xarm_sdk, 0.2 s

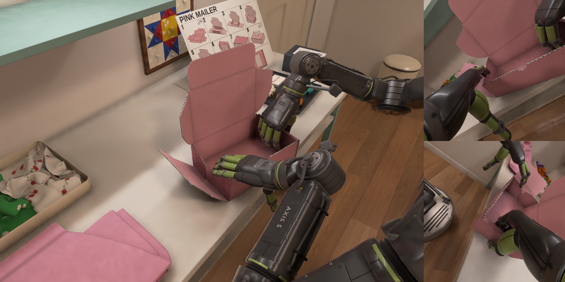R 425 -110 34, -2 -10 -99, 10 99 -11, 17, tips 15 31 124, 20 63 125, 4 63 125, -13 63 122, -28 65 109. L 386 109 51, 25 1 -97, -97 -2 -25, 96, tips 15 31 112, 21 -123 112, 4 -125 113, -13 -125 109, -29 -119 90. Base. Camera 135 528 596, 50 -58 -64, -76 -65 0
right.set_servo_cartesian([425.3, -109.5, 34.4, -173.9, -0.3, 174.4])
right.set_gripper_position(147)
right.move_thumb(14.5, 31.3, 123.9)
right.move_index(20.3, 63.2, 125.1)
right.move_middle(3.6, 62.7, 124.6)
right.move_ring(-12.8, 63.0, 122.0)
right.move_little(-27.8, 64.8, 109.2)
left.set_servo_cartesian([386.2, 109.0, 51.2, -165.3, 0.2, -88.7])
left.set_gripper_position(850)
left.move_thumb(15.3, 30.6, 112.1)
left.move_index(20.9, -123.4, 112.0)
left.move_middle(3.9, -124.9, 113.2)
left.move_ring(-12.8, -125.1, 109.5)
left.move_little(-28.8, -119.3, 90.2)
base.move(0.0, 0.0, 0.0)

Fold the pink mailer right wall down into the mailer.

right.set_servo_cartesian([425.2, -109.3, 34.2, -173.9, -0.3, 174.4])
right.set_gripper_position(159)
right.move_thumb(14.6, 31.0, 124.0)
right.move_index(21.3, 63.2, 125.1)
right.move_middle(3.7, 63.3, 124.5)
right.move_ring(-12.8, 63.5, 122.0)
right.move_little(-27.8, 65.3, 109.2)
left.set_servo_cartesian([385.6, 109.1, 49.2, -166.1, 0.1, -88.7])
left.move_thumb(15.4, 30.7, 112.0)
left.move_index(20.8, -123.5, 112.0)
left.move_middle(3.8, -120.1, 115.2)
left.move_ring(-12.8, -125.2, 109.4)
left.move_little(-29.0, -120.2, 89.1)
base.move(0.1, 0.0, 0.0)
